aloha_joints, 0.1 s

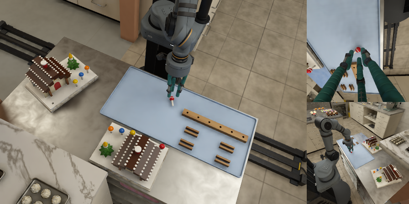R joints -45 23 -1 138 -7 38 -112, 414 214 59, 14 8 -99, -85 -51 -16, 29. Torso joints 655. Base. Camera 1060 332 1008, -50 -16 -85, -43 90 8
[-0.779, 0.404, -0.012, 2.416, -0.124, 0.666, -1.947, 0.22, 0.655, 0.000, 0.000, 0.000]

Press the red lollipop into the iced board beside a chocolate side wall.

[-0.780, 0.408, -0.005, 2.435, -0.110, 0.630, -1.937, 0.22, 0.655, 0.000, 0.000, 0.000]
